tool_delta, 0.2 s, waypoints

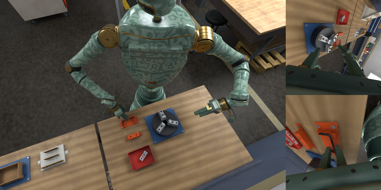R -126 996 315, 49 81 -32, -31 51 80, 14. L 312 778 269, -75 64 -15, -63 -77 -14, 70. Base. Camera 1029, -1 89 45, 100 1 0

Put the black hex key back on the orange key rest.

R503482469500500500540 L493507480500500500500 B500500500
